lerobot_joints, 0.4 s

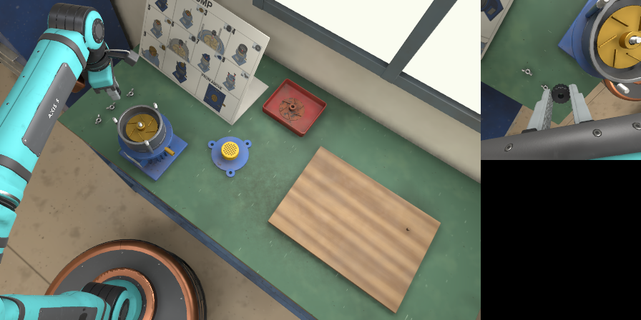R joints -7 -4 100 0 84 -112, 610 68 180, 0 0 -100, -87 -49 0, 26. Camera 226 -367 922, 36 8 -93, 27 -96 2
{"j1.pos": -7.0, "j2.pos": -4.3, "j3.pos": 100.1, "j4.pos": 0.2, "j5.pos": 83.8, "j6.pos": -112.3, "grip.pos": 24}

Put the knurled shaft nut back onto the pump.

{"j1.pos": 2.0, "j2.pos": -10.5, "j3.pos": 103.1, "j4.pos": -0.1, "j5.pos": 87.1, "j6.pos": -127.8, "grip.pos": 0}
